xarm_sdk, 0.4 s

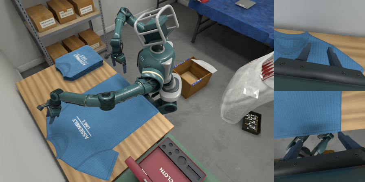R 287 65 959, -6 11 -99, 81 -58 -12, 110. L 638 518 897, 41 37 -83, 68 -74 1, 51. Base. Camera 6 935 1871, 10 -60 -80, -99 -17 0
right.set_servo_cartesian([286.5, 64.8, 959.4, -173.4, -3.2, 53.8])
right.set_gripper_position(850)
left.set_servo_cartesian([638.3, 518.3, 896.6, 179.6, -33.5, 42.8])
left.set_gripper_position(390)
base.move(0.0, 0.0, 0.0)

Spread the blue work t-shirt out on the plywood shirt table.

right.set_servo_cartesian([279.2, 59.6, 939.0, -180.0, -0.2, 50.2])
left.set_servo_cartesian([638.3, 518.4, 896.5, 179.6, -33.5, 42.7])
base.move(-0.1, -0.1, 0.0)
